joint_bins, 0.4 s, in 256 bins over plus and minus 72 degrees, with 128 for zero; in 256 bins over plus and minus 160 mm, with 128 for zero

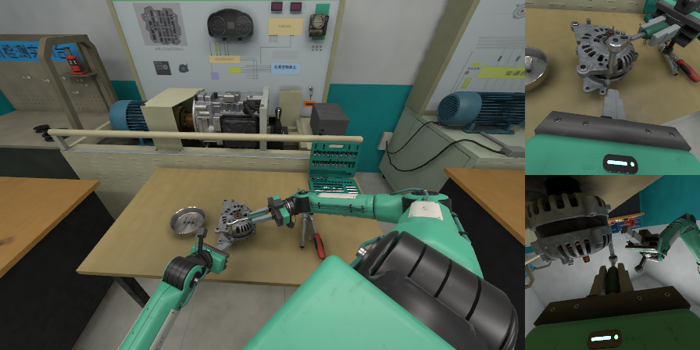R joints 3 68 -32 92 -11 55 62, 505 -363 151, 39 92 -6, -92 39 1, 21. L joints 29 3 -61 93 -150 49 -4, 507 -232 98, 32 -76 -57, -92 -39 0, 0. Torso joints 681. Camera 119 -61 735, 59 -52 -62, -67 -75 0

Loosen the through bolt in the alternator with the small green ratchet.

88 126 157 153 154 92 100 0 128 128 128 128 128 128 128 0 128
